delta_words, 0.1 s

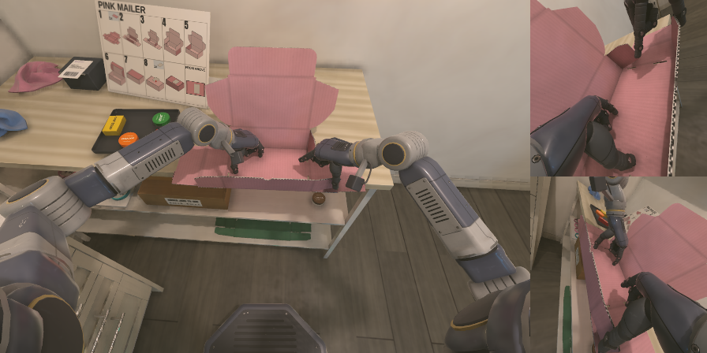R 145 537 386, -11 99 10, -74 -15 66, 73, tips 15 -13 123, 15 106 124, 6 43 74, -10 40 66, -22 39 60. L -51 580 454, 0 100 0, -76 0 -65, 55, tips 15 1 124, 15 -95 125, 6 -44 74, -10 -40 66, -22 -39 60. Base. Head 0 55. Camera 596, 0 82 57, 100 0 0

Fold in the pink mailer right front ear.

R left 13 down 6 away 41 cw 3 close 1t500501501i500501500m500500500l500500500 L left 1 down 12 near 2 tipaway 0 close 15t502492501i500508501m500500500r500500500l500500500 B500500500
